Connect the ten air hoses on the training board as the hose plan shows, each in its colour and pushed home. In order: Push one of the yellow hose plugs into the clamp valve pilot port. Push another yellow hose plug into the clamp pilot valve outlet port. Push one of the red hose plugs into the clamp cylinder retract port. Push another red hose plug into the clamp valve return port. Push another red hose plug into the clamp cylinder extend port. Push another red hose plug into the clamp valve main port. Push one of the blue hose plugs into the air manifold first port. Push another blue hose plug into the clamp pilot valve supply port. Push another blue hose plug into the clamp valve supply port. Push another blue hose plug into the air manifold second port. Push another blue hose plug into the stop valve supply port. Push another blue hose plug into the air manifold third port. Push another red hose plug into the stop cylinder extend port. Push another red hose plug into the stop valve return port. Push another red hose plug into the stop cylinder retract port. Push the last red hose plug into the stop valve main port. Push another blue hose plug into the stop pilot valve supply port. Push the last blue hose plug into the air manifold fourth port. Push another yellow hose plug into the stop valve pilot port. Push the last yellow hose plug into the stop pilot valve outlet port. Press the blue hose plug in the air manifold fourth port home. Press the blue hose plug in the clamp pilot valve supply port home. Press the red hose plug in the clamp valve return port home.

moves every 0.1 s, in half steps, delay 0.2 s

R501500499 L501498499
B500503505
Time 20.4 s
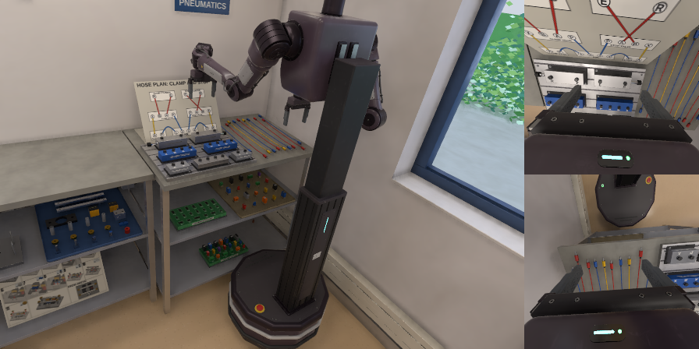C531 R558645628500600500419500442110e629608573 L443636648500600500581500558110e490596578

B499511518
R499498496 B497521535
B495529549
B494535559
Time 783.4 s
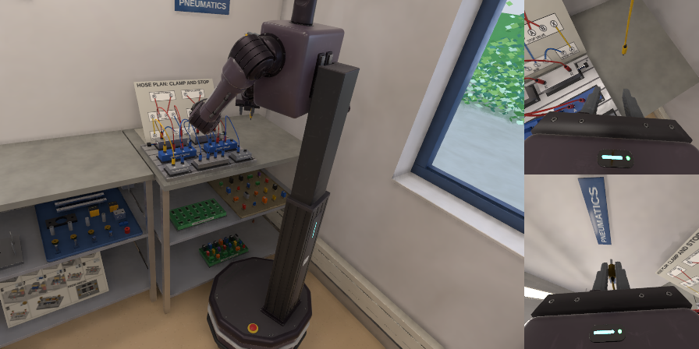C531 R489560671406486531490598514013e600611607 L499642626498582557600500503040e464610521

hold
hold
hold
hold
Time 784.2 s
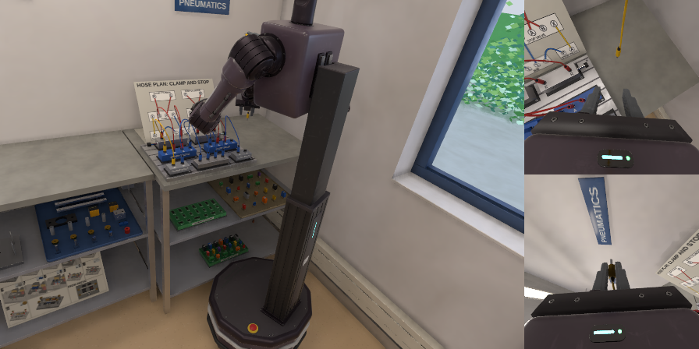C531 R489560671406486531490598514013e600611607 L499642626498582557600500503040e464610521

hold
hold
hold
hold
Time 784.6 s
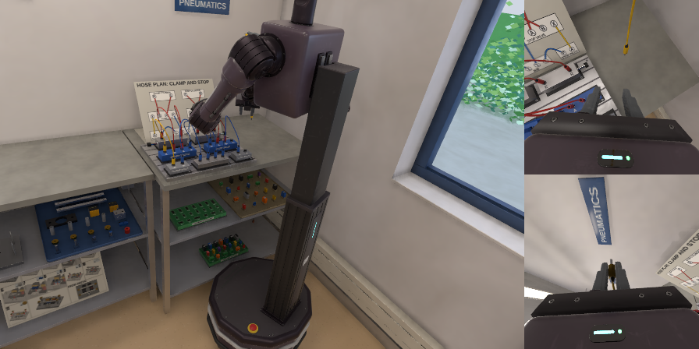C531 R489560671406486531490598514013e600611607 L499642626498582557600500503040e464610521

hold
hold
hold
hold
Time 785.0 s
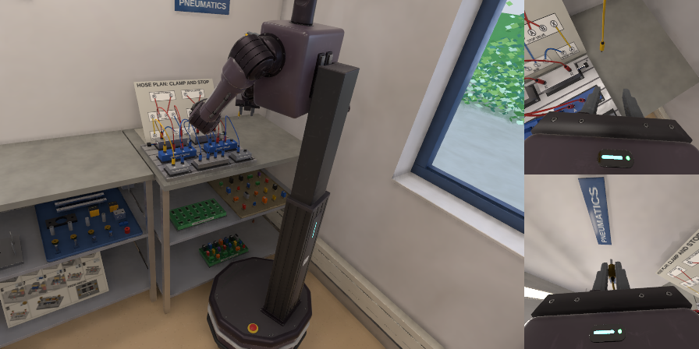C531 R489560671406486531490598514013e600611607 L499642626498582557600500503040e464610521

hold
hold
hold
hold
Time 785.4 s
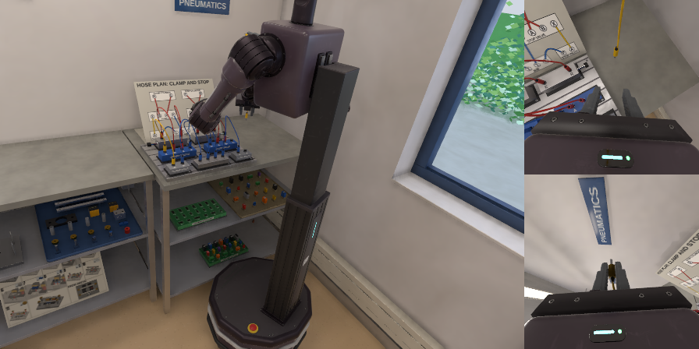C531 R489560671406486531490598514013e600611607 L499642626498582557600500503040e464610521

hold
hold
hold
hold
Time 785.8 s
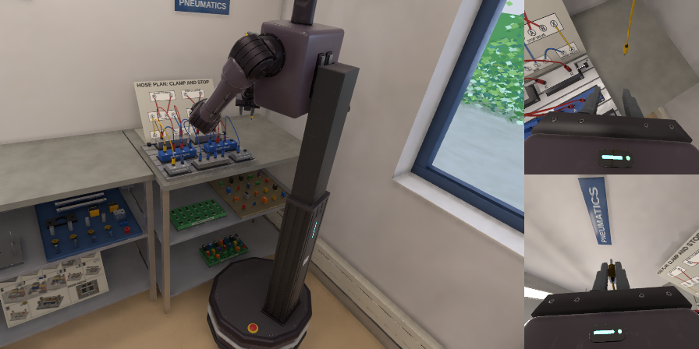C531 R489560671406486531490598514013e600611607 L499642626498582557600500503040e464610521

hold
hold
hold
hold
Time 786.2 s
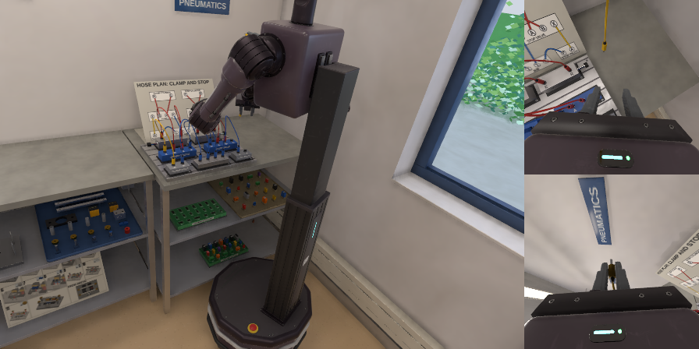C531 R489560671406486531490598514013e600611607 L499642626498582557600500503040e464610521

hold
hold
hold
hold
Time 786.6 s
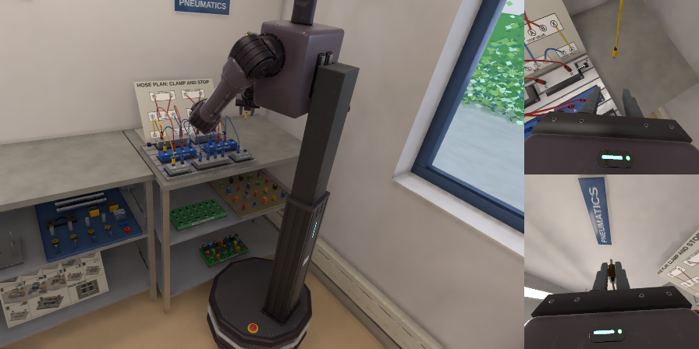C531 R489560671406486531490598514013e600611607 L499642626498582557600500503040e464610521

hold
hold
hold
hold
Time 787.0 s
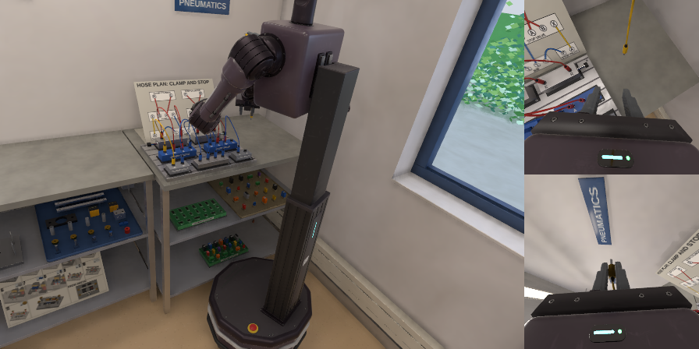C531 R489560671406486531490598514013e600611607 L499642626498582557600500503040e464610521

hold
hold
hold
hold
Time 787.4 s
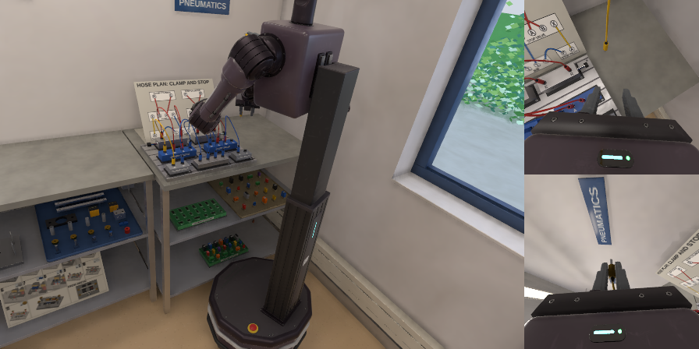C531 R489560671406486531490598514013e600611607 L499642626498582557600500503040e464610521

hold
hold
hold
hold
